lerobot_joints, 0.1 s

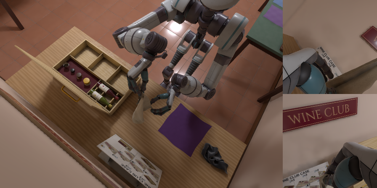R joints 100 22 -43 103 37 -103 99, 814 -10 1354, 37 52 -77, 81 -58 0, 0, tips 21 50 153, 30 64 155, 6 61 152. L joints 46 14 -25 126 -17 -68 115, 764 63 1149, 80 -58 -18, -59 -81 0, 25, tips 21 -35 153, 30 -80 155, 6 -81 154. Torso joints 480. Base. Camera 1156 166 2197, -36 -18 -91, -59 80 8
{"right_j1.pos": 99.8, "right_j2.pos": 22.5, "right_j3.pos": -42.6, "right_j4.pos": 103.5, "right_j5.pos": 36.7, "right_j6.pos": -102.6, "right_j7.pos": 98.6, "right_grip.pos": 0, "right_thumb_x.pos": 21.1, "right_thumb_y.pos": 50.3, "right_thumb_z.pos": 153.1, "right_index_x.pos": 29.9, "right_index_y.pos": 64.0, "right_index_z.pos": 155.3, "right_middle_x.pos": 5.9, "right_middle_y.pos": 60.6, "right_middle_z.pos": 151.9, "left_j1.pos": 45.6, "left_j2.pos": 13.6, "left_j3.pos": -25.0, "left_j4.pos": 125.7, "left_j5.pos": -17.3, "left_j6.pos": -68.4, "left_j7.pos": 115.3, "left_grip.pos": 21, "left_thumb_x.pos": 21.3, "left_thumb_y.pos": -35.0, "left_thumb_z.pos": 153.2, "left_index_x.pos": 29.7, "left_index_y.pos": -80.0, "left_index_z.pos": 154.8, "left_middle_x.pos": 5.7, "left_middle_y.pos": -80.6, "left_middle_z.pos": 154.2, "t1.pos": 480.0, "forward.pos": 0.0, "left.pos": 0.0, "turn_left.pos": 0.0}

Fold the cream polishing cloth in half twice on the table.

{"right_j1.pos": 99.8, "right_j2.pos": 22.5, "right_j3.pos": -42.6, "right_j4.pos": 103.5, "right_j5.pos": 36.7, "right_j6.pos": -102.7, "right_j7.pos": 98.6, "right_grip.pos": 0, "right_thumb_x.pos": 26.3, "right_thumb_y.pos": 87.4, "right_thumb_z.pos": 134.9, "right_index_x.pos": 28.5, "right_index_y.pos": 36.3, "right_index_z.pos": 142.1, "right_middle_x.pos": 6.7, "right_middle_y.pos": 52.7, "right_middle_z.pos": 147.4, "left_j1.pos": 45.6, "left_j2.pos": 13.6, "left_j3.pos": -25.0, "left_j4.pos": 125.7, "left_j5.pos": -17.3, "left_j6.pos": -68.4, "left_j7.pos": 115.3, "left_grip.pos": 14, "left_thumb_x.pos": 21.3, "left_thumb_y.pos": -39.0, "left_thumb_z.pos": 153.2, "left_index_x.pos": 29.7, "left_index_y.pos": -74.0, "left_index_z.pos": 154.8, "left_middle_x.pos": 5.7, "left_middle_y.pos": -75.6, "left_middle_z.pos": 154.2, "t1.pos": 480.0, "forward.pos": 0.0, "left.pos": -0.2, "turn_left.pos": 0.0}
